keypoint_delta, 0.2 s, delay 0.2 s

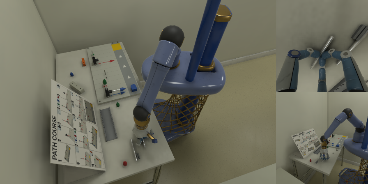R 11 868 403, 0 100 1, -98 0 -20, 3, tips 0 -13 132, 6 4 133, -6 5 132. Base. Camera 868, -1 77 64, 100 1 0

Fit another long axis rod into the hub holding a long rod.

R498483506495500500503500501t500513492i485491486m515491486 B500500500
